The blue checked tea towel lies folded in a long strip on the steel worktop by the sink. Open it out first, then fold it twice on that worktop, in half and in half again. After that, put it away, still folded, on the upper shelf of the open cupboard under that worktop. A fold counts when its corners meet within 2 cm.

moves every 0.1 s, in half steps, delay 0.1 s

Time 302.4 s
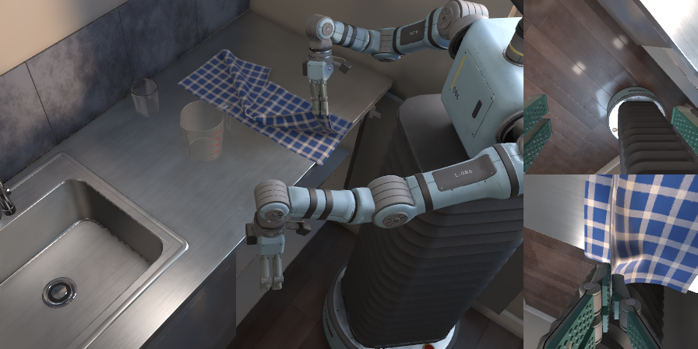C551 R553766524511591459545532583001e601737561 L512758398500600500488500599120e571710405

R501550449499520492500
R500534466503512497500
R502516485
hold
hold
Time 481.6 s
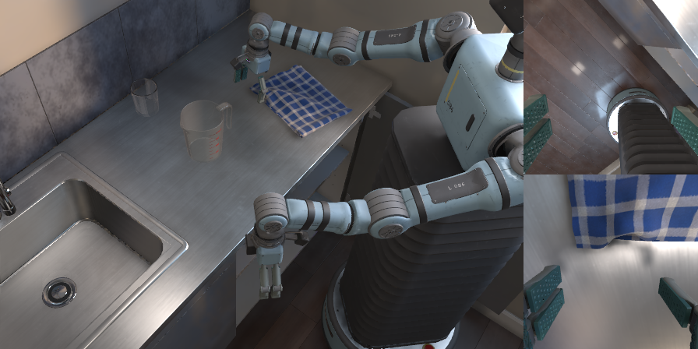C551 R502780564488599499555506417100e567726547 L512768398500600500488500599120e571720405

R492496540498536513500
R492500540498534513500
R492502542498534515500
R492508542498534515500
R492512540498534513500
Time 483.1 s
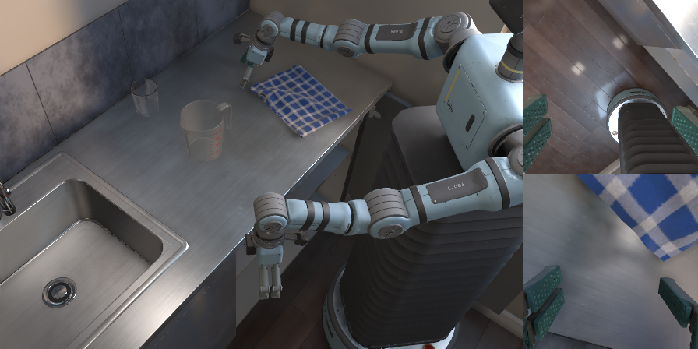C551 R497787588465593512484507401100e571725555 L512768398500600500488500599120e571720405

R506480498512464492500
R508482498512464490500
R510482497510464491500
R510484497508464491500
R511486496507464489500
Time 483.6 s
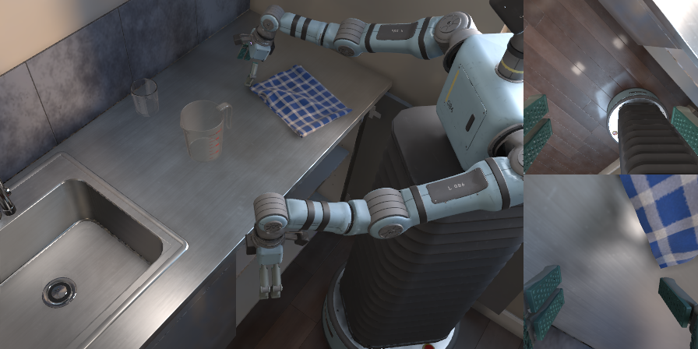C551 R499783588468594510515516402100e572725556 L512768398500600500488500599120e571720405

R513486496509464489500
R513488494507464489500
R515490493507464487500
R517490495507464487500
R515490495505464490500
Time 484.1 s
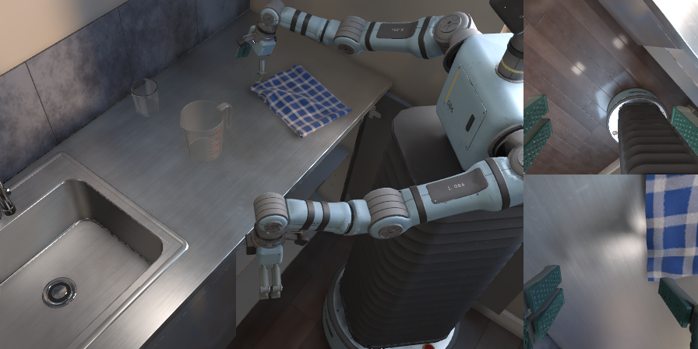C551 R502780587474596507548520414100e572724557 L512768398500600500488500599120e571720405

R517494495505464488500
R517494495505462488500
R517494495505464488500
R517496495505464490500
R517498495503464491500
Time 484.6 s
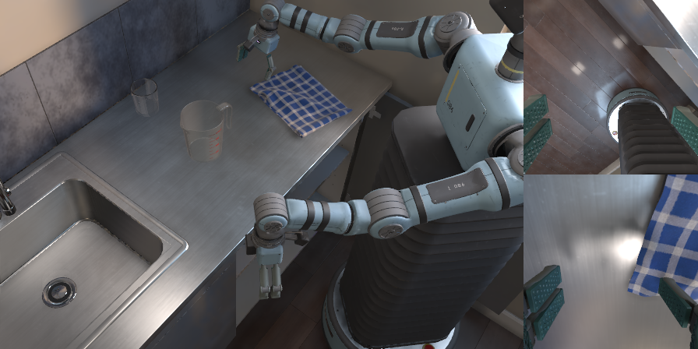C551 R506778585481598505576517437100e572723558 L512768398500600500488500599120e571720405

R520500496503464489500
R520500496503464489500
R519502494503464491500
R519502494503464491500
R518502496501464491500
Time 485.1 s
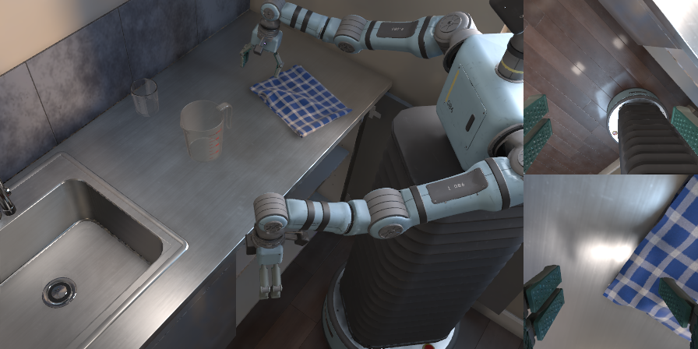C551 R511778584489599503593512466100e572724558 L512768398500600500488500599120e571720405

R520502496501462489500
R520502496501464489500
R518504496501464491500
R518504496499464492500
R518504498499462492500
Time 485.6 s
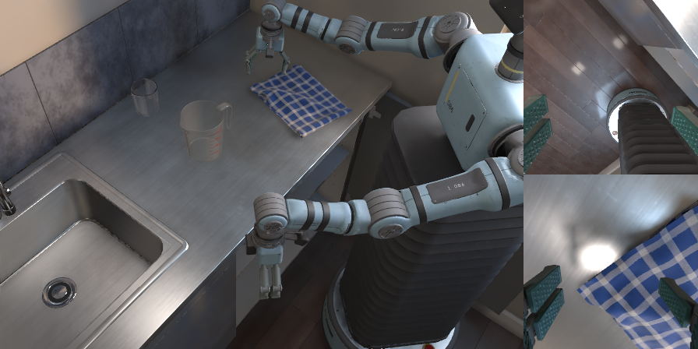C551 R516779583496600502600504500100e573725558 L512768398500600500488500599120e571720405

R518506498499464492500
R516508499501464491500
R515512500502462493500
R513514502500462494500
R513514502500464494500
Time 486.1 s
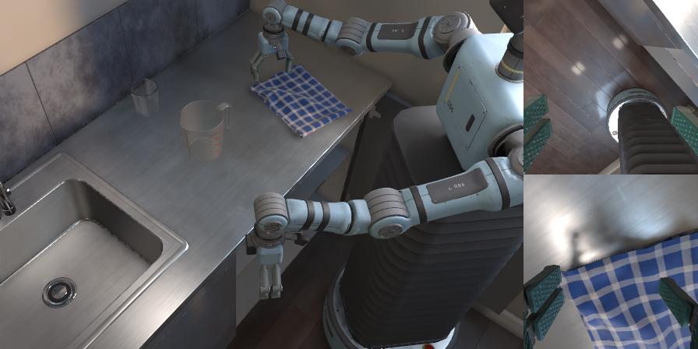C551 R520781583502600502594497535100e574726558 L512768398500600500488500599120e571720405

R511516501503464495500
R509516501503464497500
R504510501502476499500
R502504499
R500500500500500500500
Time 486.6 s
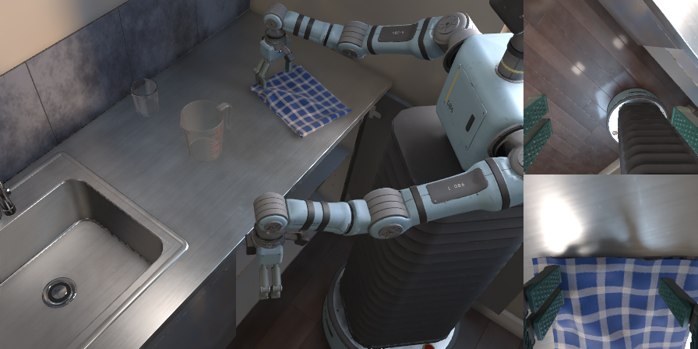C551 R522785583505600505579493561100e575729558 L512768398500600500488500599120e571720405

hold
hold
hold
R500502500
R500508500499502498500
R500510500
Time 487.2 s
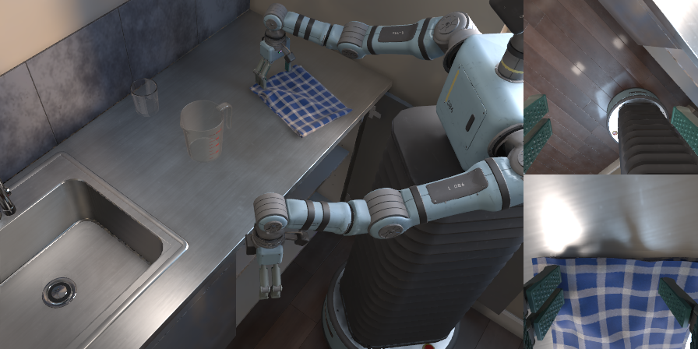C551 R522785583505600505579493561100e575729558 L512768398500600500488500599120e571720405

R502510499
R503508501
R505506503
R506506505
R506506505
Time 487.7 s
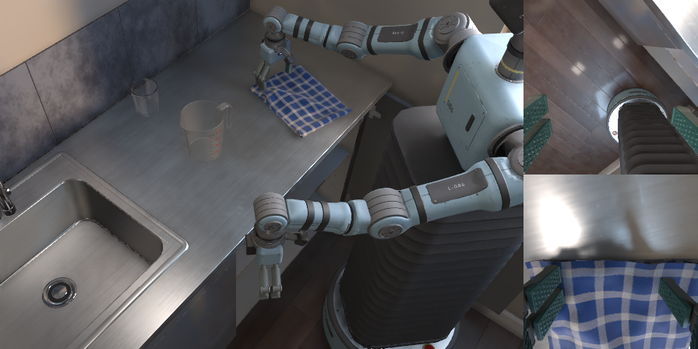C551 R523787584506600504579493561100e575728557 L512768398500600500488500599120e571720405

R506506505
R506506505
R505508503
R503508501
R502508499
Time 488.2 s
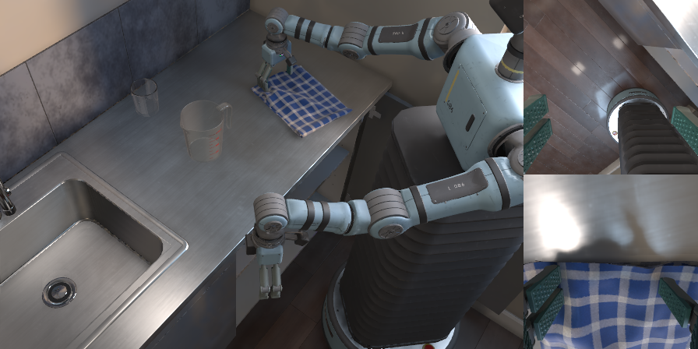C551 R524790585506600504579493561100e576729558 L512768398500600500488500599120e571720405

R502506499
R502508499
R500500500
hold
hold
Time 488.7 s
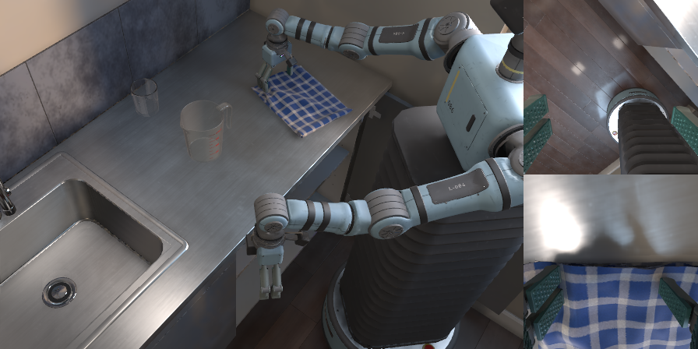C551 R524790584505600504579493561100e576729558 L512768398500600500488500599120e571720405

hold
hold
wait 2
R503500501
R503490501
R500476500
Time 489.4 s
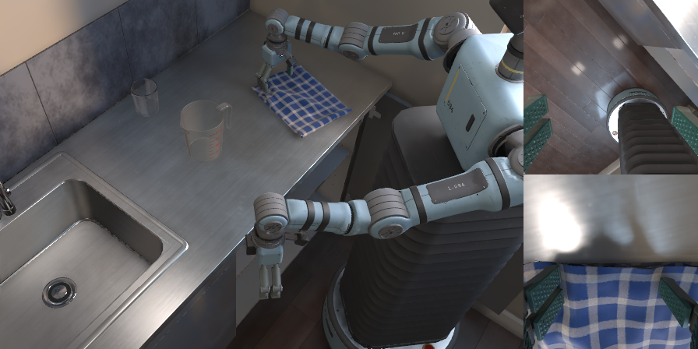C551 R524790585506600504579493561100e576730558 L512768398500600500488500599120e571720405

R497464497
R491456492
R479462481
R469476470
R461488462
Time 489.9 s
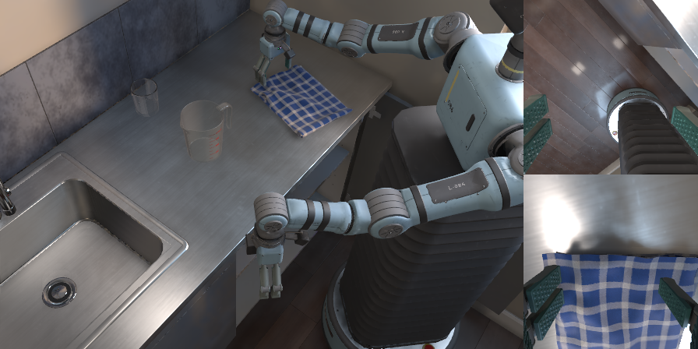C551 R521781582506600504579493561100e575728558 L512768398500600500488500599120e571720405

R461496464
R474498477
hold
R500500500
hold
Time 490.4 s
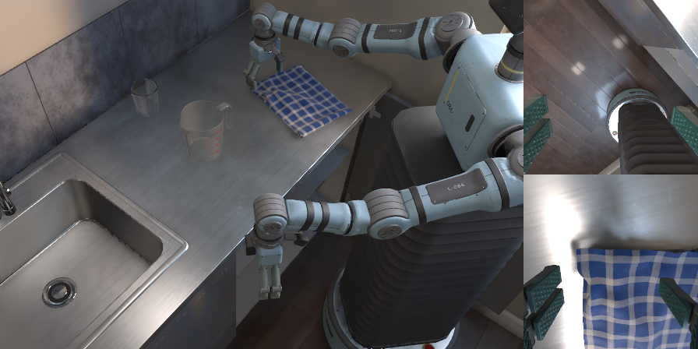C551 R515780576506600504579492561100e567722551 L512768398500600500488500599120e571720405

hold
hold
R499494498 L499496498
R499480498e503484501 L500482500e500482500
R500466500e503466501 L500464500e500466500
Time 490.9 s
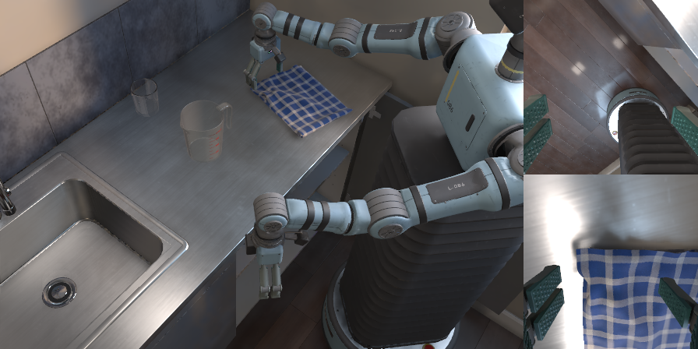C551 R515779576506600504579493561100e567722552 L512768398500600500488500599120e571720405

R503456501e501456502 L502454499e500456500
R504458501e503458501 L504460499e500458500
R502468499e502462499 L502468499e500464500
R499486498 L500486500
hold
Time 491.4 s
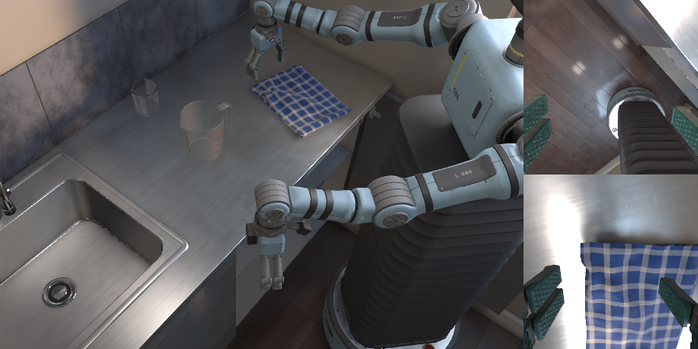C551 R515769576506600504579493561100e567713552 L512757398500600500488500599120e571710405

hold
hold
hold
R517500493490488501460
R533502483482476504460
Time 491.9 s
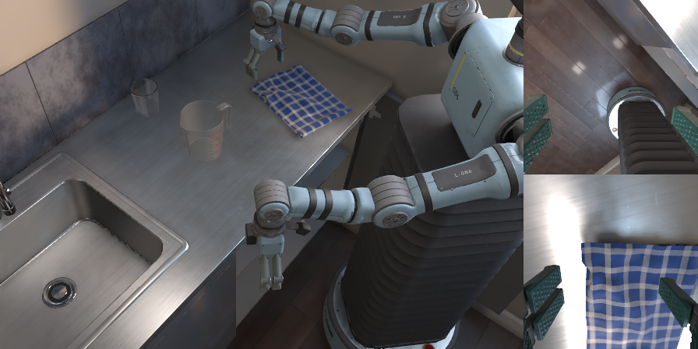C551 R515770576506600504579493562100e567712551 L512758398500600500488500599120e571710405

R538502482482470504460
R536502482484468503465
R534502481484464503500
R531502480487464504500
R533500477491464505500
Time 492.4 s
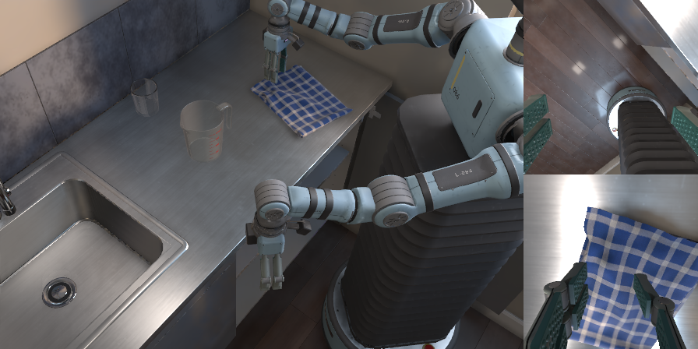C551 R524770571502600491557506582050e578722559 L512758398500600500488500599120e571710405

R535500477493464504500
R533500479493464504500
R533502479495462504500
R531502480497462503500
R533502477497462505500
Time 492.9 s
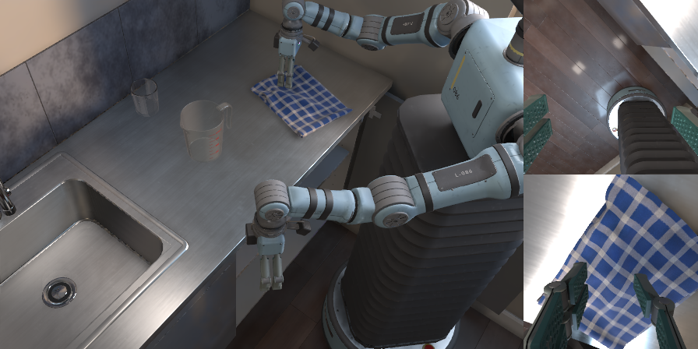C551 R532770565501599489527511596050e589727564 L512758398500600500488500599120e571710405

R535502477499462504500
R537502478501462502500
R535502477501464502500
R535504477501464502500
R535506477503462501500
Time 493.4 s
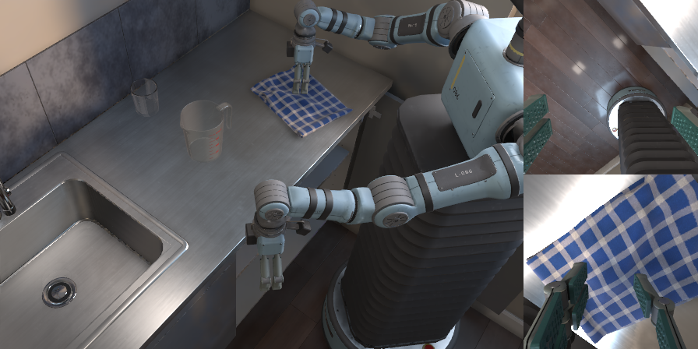C551 R541771559500600490494510599050e598729569 L512758398500600500488500599120e571710405

R534506475503462501500
R533508473503464501500
R537512471503464501500
R539518471503464501500
R541524470504462501500
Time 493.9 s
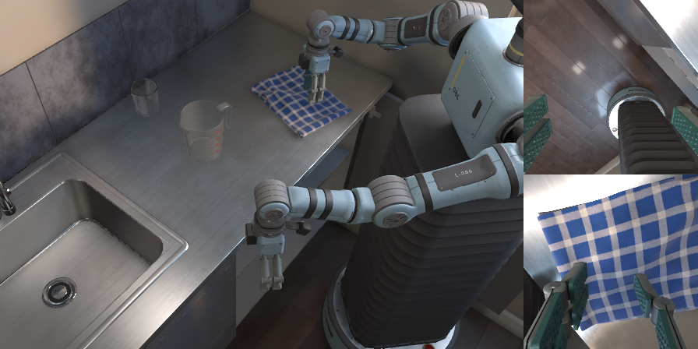C551 R550774553500600495462505592050e605731570 L512758398500600500488500599120e571710405

R543540470507462502500
R541550470507466502500
R525534480504480501500
hold
R502500499
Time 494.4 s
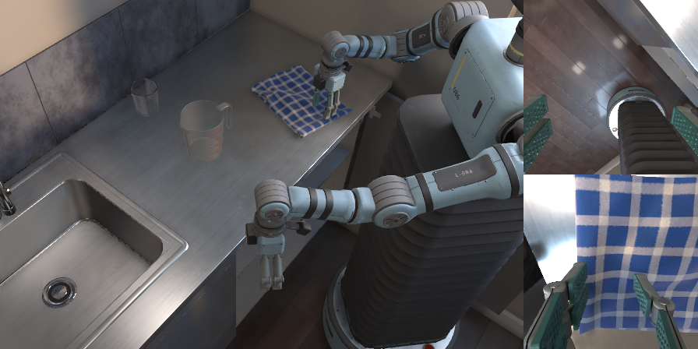C551 R559783546499600500439499579050e614739565 L512758398500600500488500599120e571710405

hold
R500500500
R499504498
R499508496
R498510494
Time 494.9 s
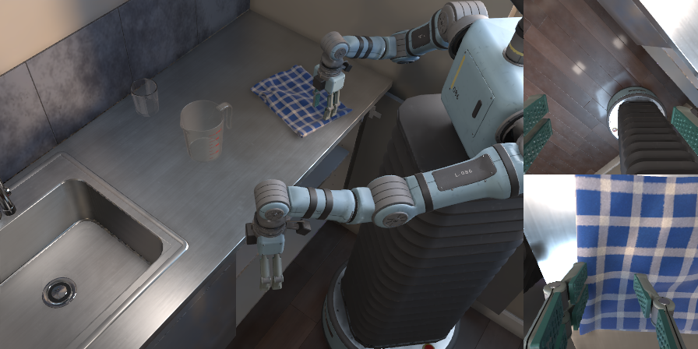C551 R559783546499600500439500579050e614739565 L512758398500600500488500599120e571710405

R498510494
R499510496
R501510496
R501510496499500498500
R499510496
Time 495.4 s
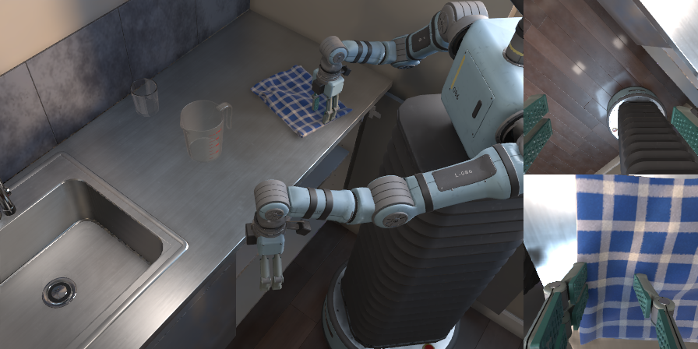C551 R558786545500600500439500579050e615741562 L512758398500600500488500599120e571710405

R499510496500502500500
R499510496
R499508498
R500508500
R500508500
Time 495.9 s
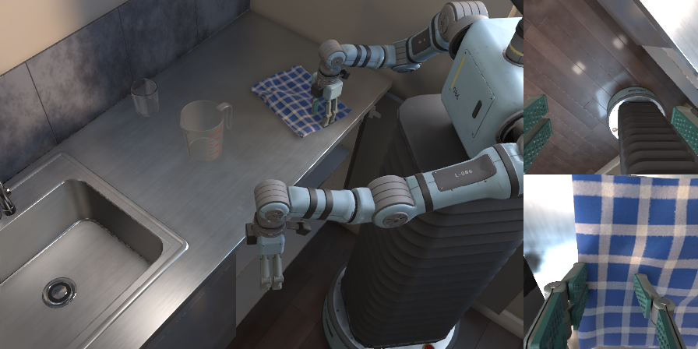C551 R558788544500600499440501580050e614743560 L512758398500600500488500599120e571710405

R500508500
R500500500
hold
hold
hold
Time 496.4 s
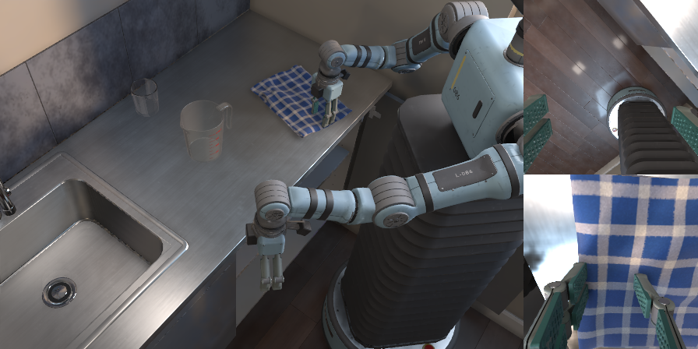C551 R558789544500600499440501580051e615743560 L512758398500600500488500599120e571710405

hold
hold
R501502502500500500490
R501504502500500500490
R500504500500500500490
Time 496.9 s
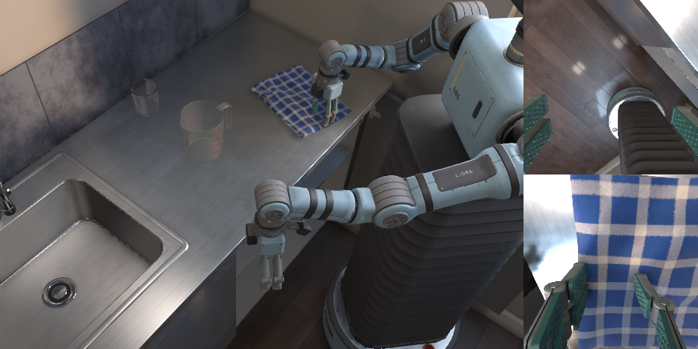C551 R558789544500600499440501580048e615743560 L512758398500600500488500599120e571710405

R500504500502500499490
hold
hold
hold
R499506503501500502492
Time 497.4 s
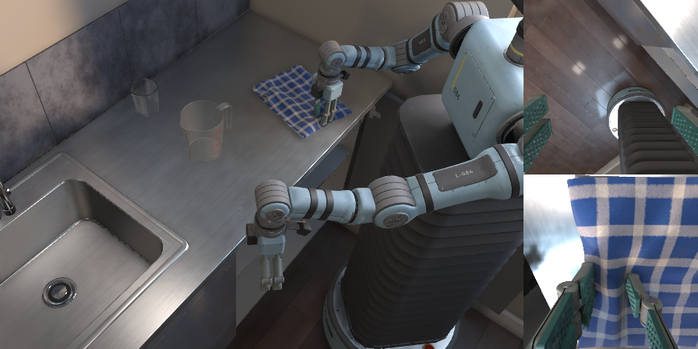C551 R558789544501600500440501580034e614743559 L512758398500600500488500599120e571710405

hold
hold
R499506503500500500500
R499506503500500500493
hold
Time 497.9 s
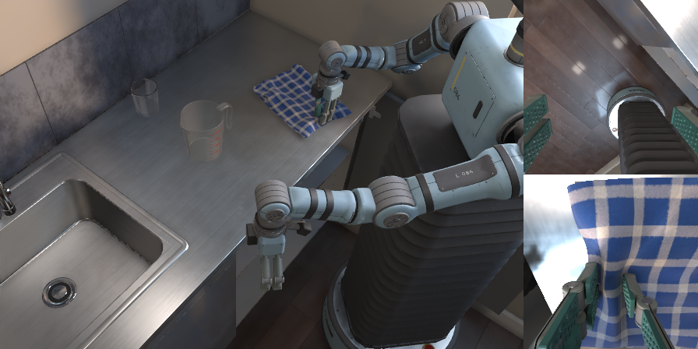C551 R558789544501600500439501580024e614743559 L512758398500600500488500599120e571710405

hold
hold
R499506503500500500492
hold
hold
hold
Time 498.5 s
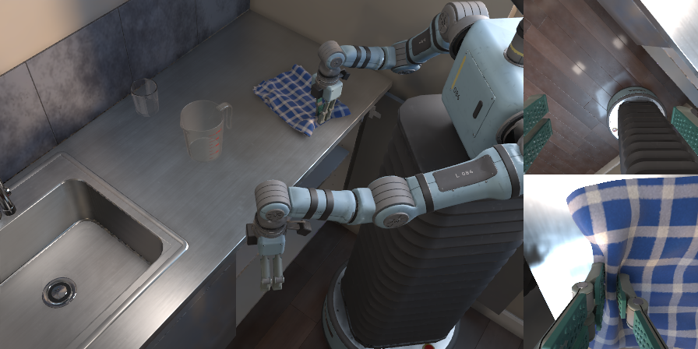C551 R558789544501600500439501580013e614743559 L512758398500600500488500599120e571710405

R501504502501500502494
hold
hold
R499506503
hold
hold
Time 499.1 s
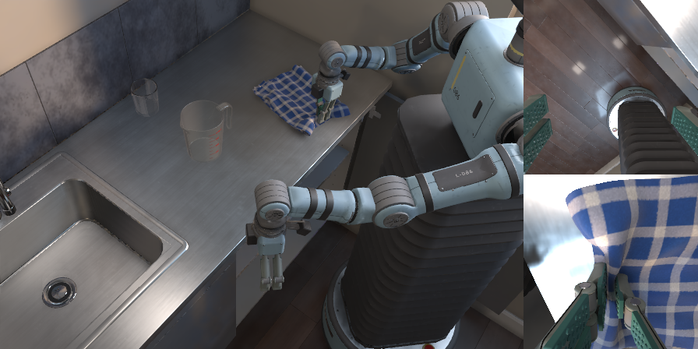C551 R558789544500600500439500580009e615743559 L512758398500600500488500599120e571710405

hold
hold
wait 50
R490462514497492503500
R481420525495484506500
R479394526496478508500
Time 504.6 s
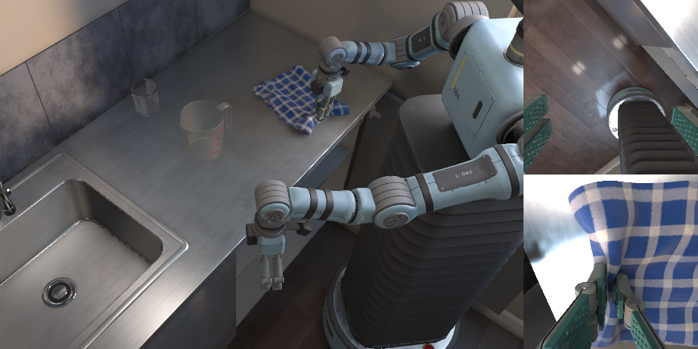C551 R557784546499600499437500577008e614742562 L512758398500600500488500599120e571710405

R485388519498480507500
R491388511498482507500
R494388506498484507500
R494388500499486509500
R496388493497488511500
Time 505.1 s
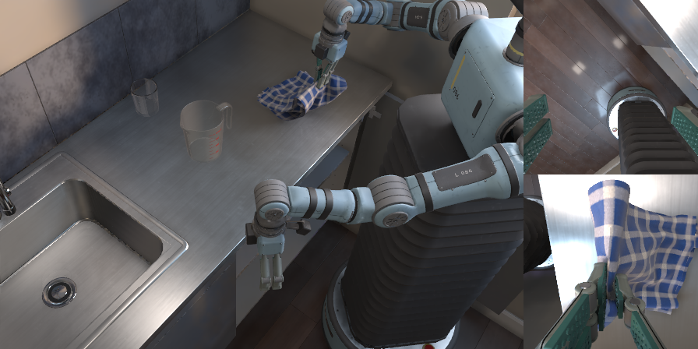C551 R553755549491600497425495566008e607721579 L512758398500600500488500599120e571710405

R500398473492488513500
R503410451483486512500
R512442425475482506500
R522476409468480500500
R531506404466480492500
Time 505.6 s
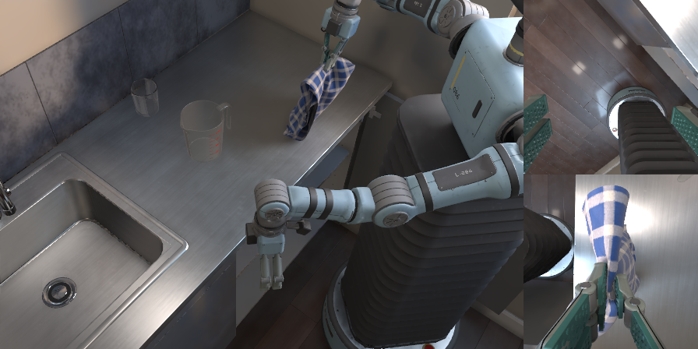C551 R555733538483597484418495557008e602707583 L512758398500600500488500599120e571710405

R538528408468480485500
R544552419473482481500
R544570434479486479500
R541586451486494481500
R537596465494498487500
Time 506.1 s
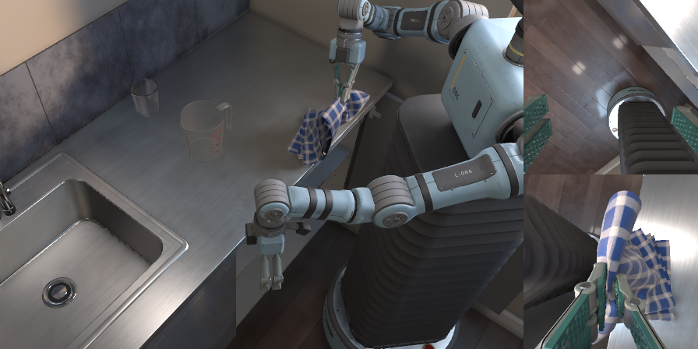C551 R565746517500592460412519543008e601724574 L512758398500600500488500599120e571710405

R530602474501502497500
R521600481508506504500
R514598485511510509500
R511590488516512512500
R508576491519514515500
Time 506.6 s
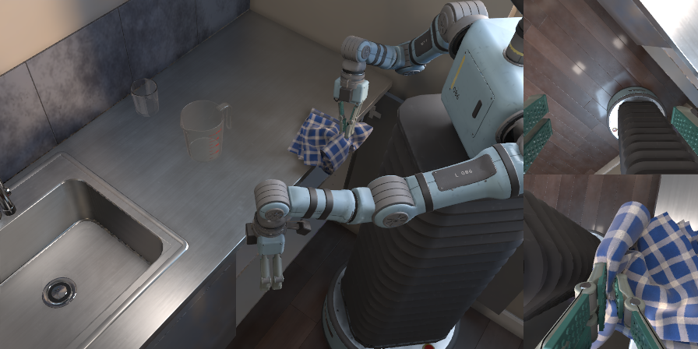C551 R571773511499593463414518548008e618744559 L512758398500600500488500599120e571710405

R506566494521516514500
R508554498522516510500
R510540499521514506500
R508530499518512503500
R506520500513510502500
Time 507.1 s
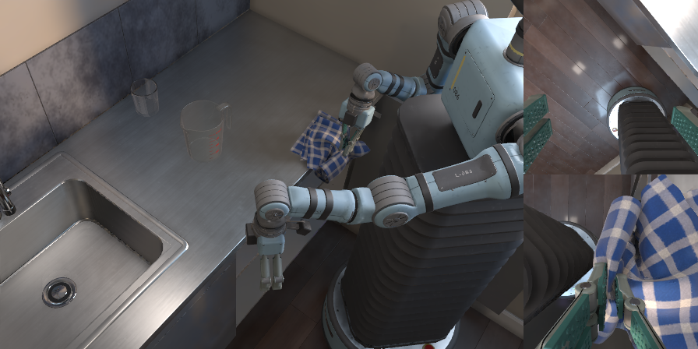C551 R573788509488597480420503560008e633754537 L512758398500600500488500599120e571710405

R503510501
hold
hold
hold
R500498500502500499500
hold
